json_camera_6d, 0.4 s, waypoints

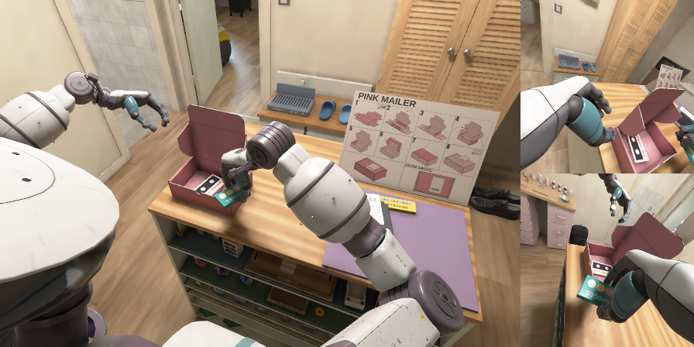R -68 45 872, -4 74 67, -57 -56 60, 50, tips 22 23 153, 30 92 155, 6 94 155. L -346 -171 1023, 66 74 8, -51 53 -68, 34, tips 21 -31 153, 30 -85 155, 6 -85 154. Base. Camera 1649, -3 -73 -68
{"right": {"position": [-0.068, 0.045, 0.872], "rotation": [-0.821, 0.357, -0.446, -0.570, -0.564, 0.598], "gripper": 0.050, "thumb": [0.022, 0.023, 0.153], "index": [0.030, 0.092, 0.155], "middle": [0.006, 0.094, 0.155]}, "left": {"position": [-0.346, -0.171, 1.023], "rotation": [0.544, -0.411, -0.732, -0.512, 0.528, -0.677], "gripper": 0.034, "thumb": [0.021, -0.031, 0.153], "index": [0.030, -0.085, 0.155], "middle": [0.006, -0.085, 0.154]}, "base": [0.000, 0.000, 0.000]}

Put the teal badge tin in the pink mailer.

{"right": {"position": [-0.170, -0.026, 0.969], "rotation": [-0.562, 0.520, -0.644, -0.827, -0.386, 0.410], "gripper": 0.035, "thumb": [0.022, 0.043, 0.149], "index": [0.030, 0.080, 0.153], "middle": [0.006, 0.086, 0.153]}, "left": {"position": [-0.346, -0.171, 1.023], "rotation": [0.544, -0.411, -0.732, -0.512, 0.529, -0.677], "gripper": 0.033, "thumb": [0.021, -0.031, 0.154], "index": [0.030, -0.085, 0.155], "middle": [0.006, -0.086, 0.154]}, "base": [0.000, 0.000, 0.000]}
